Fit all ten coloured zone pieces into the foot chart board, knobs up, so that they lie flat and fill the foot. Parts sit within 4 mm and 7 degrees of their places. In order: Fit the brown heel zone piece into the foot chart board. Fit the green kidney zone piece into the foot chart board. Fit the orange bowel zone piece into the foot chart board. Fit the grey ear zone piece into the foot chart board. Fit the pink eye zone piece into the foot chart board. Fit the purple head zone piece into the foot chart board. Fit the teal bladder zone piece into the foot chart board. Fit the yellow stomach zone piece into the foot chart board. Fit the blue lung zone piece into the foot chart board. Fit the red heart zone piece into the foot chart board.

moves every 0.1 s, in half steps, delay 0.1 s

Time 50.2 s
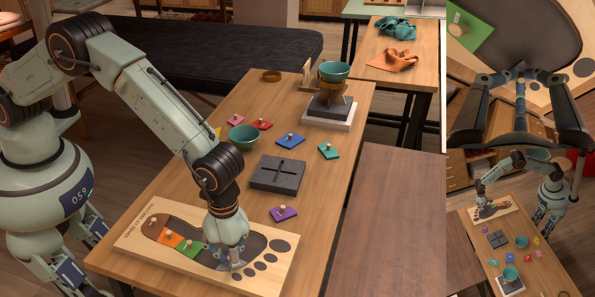C535 R490667387503600500597497476022t500481646i517510646m484509646e427559429

hold
R500496500t500500501i500500501
R500490500
R499476498
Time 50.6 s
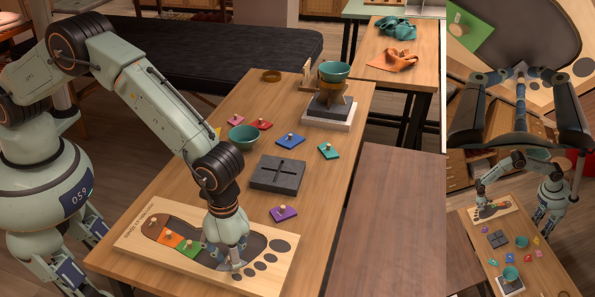C535 R490666387503600500597497476028t500478647i519511647m481511646e427558429

R499462498
R500466500
R498484501
hold
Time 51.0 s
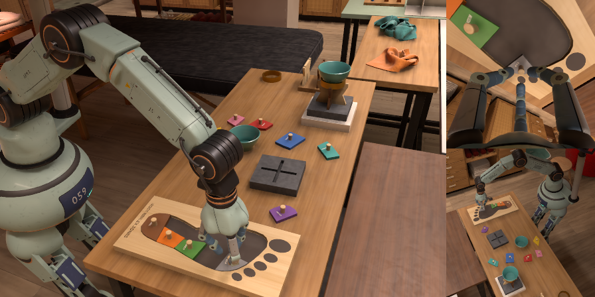C535 R489660387503600500597497476028t500478647i519511647m481511646e425555430

hold
hold
R502496499
R502488499
R500474500500498500500
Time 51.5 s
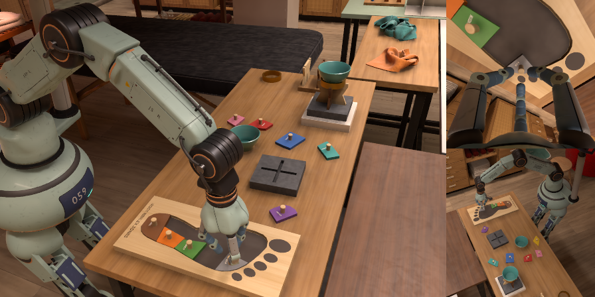C535 R490659387503600500597497476028t500478647i519511647m481511646e425555430

R500462503
R500454518500496500500
R501452536500496500500
R504464557500496500500
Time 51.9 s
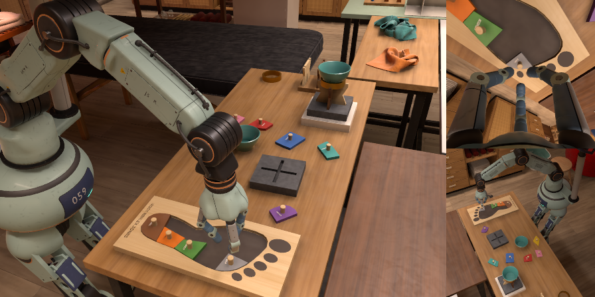C535 R490650391503600499598497479028t500478647i519511647m481511646e422549434

R505482571501496502500
R505494577500494503500
R504498580
R506498581500496500500
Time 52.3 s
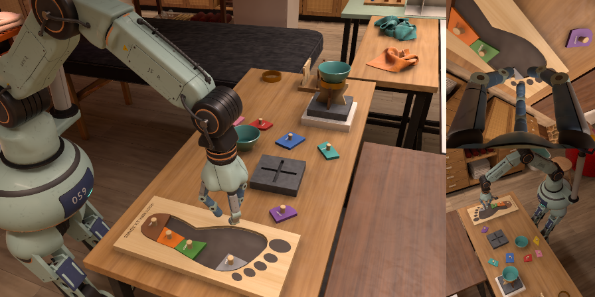C535 R490648407502600499598498482028t500478647i519511647m481511646e421543442

R506500581500494500500
R504500580
R502500580503496500500
R503498578503494500500
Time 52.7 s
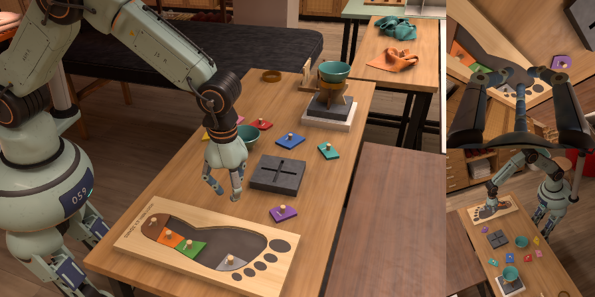C535 R491647425503600499599497486028t500478647i519511647m481511646e420539450

R503500576
R506500576501496502500
R507498577501494502500
R505500577500494500500
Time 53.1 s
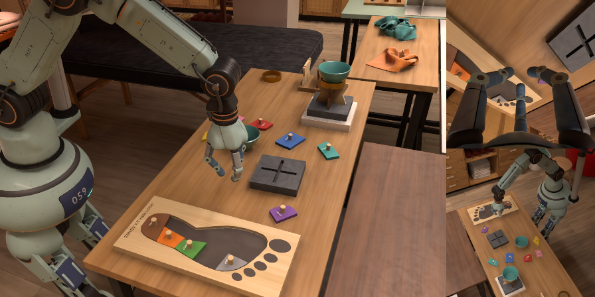C535 R492647442502600500599498490028t500478647i519511647m481511646e420537457

R503500578500496500500
R503500581500496500500
R503500578501496502500
R505500577501496502500
